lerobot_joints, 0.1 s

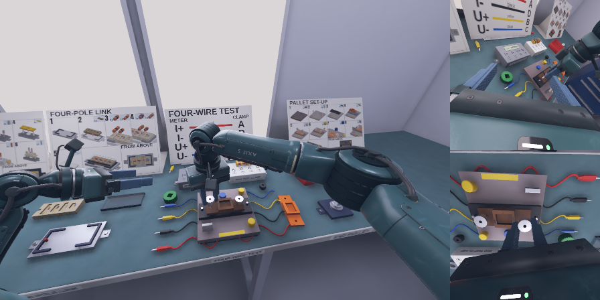R joints 90 -7 -88 69 -91 92 -137, 445 118 82, 0 0 -100, -55 83 0, 25. L joints -10 43 34 130 -94 69 -5, 415 311 165, 72 -56 -40, -48 -83 28, 110. Torso joints 247. Base. Camera 118 15 459, 85 14 -51, 17 -99 0
{"right_j1.pos": 89.9, "right_j2.pos": -7.5, "right_j3.pos": -88.3, "right_j4.pos": 68.8, "right_j5.pos": -90.5, "right_j6.pos": 91.5, "right_j7.pos": -137.2, "right_grip.pos": 23, "left_j1.pos": -10.0, "left_j2.pos": 43.1, "left_j3.pos": 34.3, "left_j4.pos": 130.0, "left_j5.pos": -93.6, "left_j6.pos": 69.1, "left_j7.pos": -5.0, "left_grip.pos": 100, "t1.pos": 247.3, "forward.pos": 0.0, "left.pos": 0.0, "turn_left.pos": 0.0}

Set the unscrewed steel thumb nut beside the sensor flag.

{"right_j1.pos": 90.7, "right_j2.pos": -4.3, "right_j3.pos": -87.5, "right_j4.pos": 74.6, "right_j5.pos": -89.8, "right_j6.pos": 92.6, "right_j7.pos": -134.2, "right_grip.pos": 0, "left_j1.pos": -10.0, "left_j2.pos": 43.1, "left_j3.pos": 34.3, "left_j4.pos": 130.0, "left_j5.pos": -93.6, "left_j6.pos": 69.1, "left_j7.pos": -4.9, "left_grip.pos": 100, "t1.pos": 247.3, "forward.pos": -0.2, "left.pos": 0.0, "turn_left.pos": 0.0}
